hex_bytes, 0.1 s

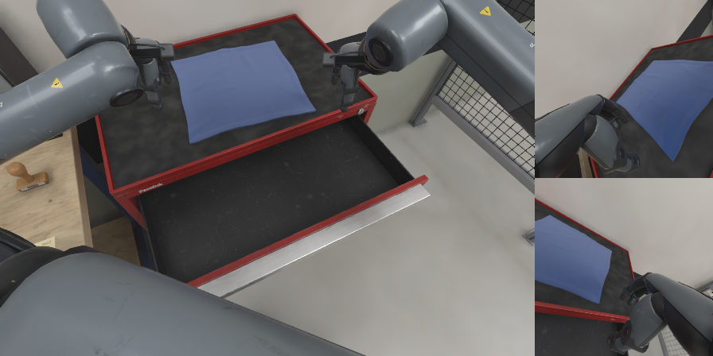R 157 395 465, 0 100 5, 0 -5 100, 59, tips 17 9 124, 27 85 124, 6 85 125, -16 83 121. L -214 375 446, -1 100 3, 6 3 -100, 53, tips 17 -12 124, 27 -82 125, 6 -80 125, -16 -80 121. Camera 1473, 0 84 54, 100 0 0

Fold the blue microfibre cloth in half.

8668CA8787E97F775573F8008238007F47ED7FA8008008008037E280087C8128B47F581073C7A08007D67FF800800800800800800800800800
